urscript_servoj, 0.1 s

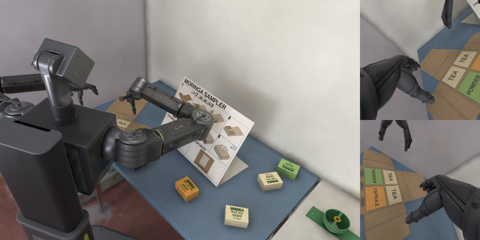R joints 76 34 -73 119 56 -70 42, 477 5 929, 7 7 -99, 74 67 10, 79, tips 12 -6 104, 18 86 105, 3 85 105, -11 86 102, -24 85 88. L joints 85 82 -89 133 56 -44 43, 469 232 920, 20 -12 -97, -90 37 -24, 79, tips 13 7 104, 18 -85 105, 3 -85 105, -11 -86 102, -24 -85 87. Torso joints 630. Base. Camera -488 -533 1709, 75 23 -62, 32 -95 4
servoj([1.3272, 0.6014, -1.2809, 2.0852, 0.9788, -1.2231, 0.7383]) # right
rq_move(5) # right
set_thumb([0.012, -0.006, 0.104]) # right
set_index([0.018, 0.086, 0.105]) # right
set_middle([0.003, 0.085, 0.105]) # right
set_ring([-0.011, 0.086, 0.102]) # right
set_little([-0.024, 0.085, 0.088]) # right
servoj([1.4859, 1.4236, -1.5595, 2.3199, 0.9800, -0.7702, 0.7561]) # left
rq_move(5) # left
set_thumb([0.013, 0.007, 0.104]) # left
set_index([0.018, -0.085, 0.105]) # left
set_middle([0.003, -0.085, 0.105]) # left
set_ring([-0.011, -0.086, 0.102]) # left
set_little([-0.024, -0.085, 0.087]) # left
set_torso([0.630])
set_base([0.000, 0.000, 0.0000])

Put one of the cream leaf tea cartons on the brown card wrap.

servoj([1.5356, 0.6081, -1.3201, 2.0634, 1.1576, -1.2225, 0.7612]) # right
rq_move(4) # right
set_thumb([0.012, -0.007, 0.104]) # right
set_ring([-0.010, 0.086, 0.102]) # right
set_little([-0.023, 0.085, 0.087]) # right
servoj([1.5704, 1.4291, -1.5019, 2.2971, 1.1952, -0.8278, 0.6699]) # left
set_ring([-0.010, -0.086, 0.102]) # left
set_base([0.000, 0.000, 0.0003])
